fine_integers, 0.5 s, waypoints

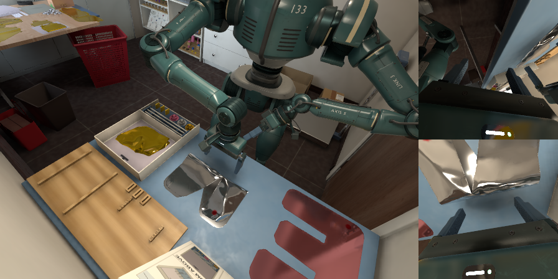R 425 16 834, -1 0 -100, -17 -99 0, 110. L 250 64 820, 35 -56 -75, 85 -15 51, 86. Base. Camera 820 120 1371, -63 -25 -74, -45 89 8
42481,1619,83446,31298,-2629,-153,10971,25047,6356,81958,19635,14113,-626,8550,0,0,0

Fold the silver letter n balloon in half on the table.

45908,1135,78943,31305,-2622,-128,10971,25046,6351,81957,19636,14111,-631,8550,2,3,0
